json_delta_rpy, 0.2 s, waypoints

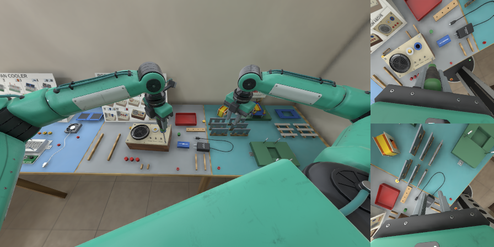R 424 -373 188, 0 0 -100, -94 -34 0, 30. L 481 -53 223, 2 -1 -100, -90 -43 -2, 29. Base. Head -20 49. Camera 127 -29 615, 62 -23 -75, -34 -94 0

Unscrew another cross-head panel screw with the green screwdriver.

{"right": {"position": {"x": 0.2, "y": 0.0, "z": 0.0}}, "left": {"position": {"x": 0.5, "y": 0.2, "z": -3.8}, "rotation": {"roll": -0.3, "pitch": 0.3, "yaw": 29.3}, "grip": 0.00}, "base": {"forward": 0.0, "left": -0.3, "turn_left": 0.0}, "head": {"pan": -0.1, "tilt": 0.0}}
